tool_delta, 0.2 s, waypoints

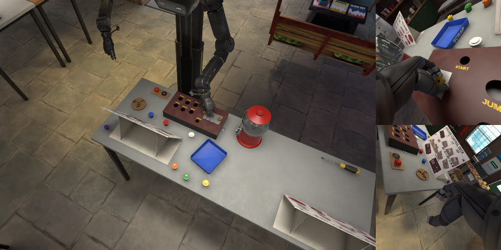R -489 1077 1237, 0 100 0, 21 0 -98, 50, tips 13 8 104, 20 71 106, 5 71 105, -8 34 56, -18 33 50. L 120 1215 859, 0 100 -2, -46 2 89, 20, tips 21 -24 104, 19 -56 104, 5 -58 105, -8 -35 47, -18 -35 43. Base. Camera 2090, 0 84 54, 100 0 0

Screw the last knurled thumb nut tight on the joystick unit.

R500500500500500500501t500499501i500500500m500500500r500500500l500500500 L500500500500500500502t492503501i501498501m500501501r499502508l500502507 B500500500
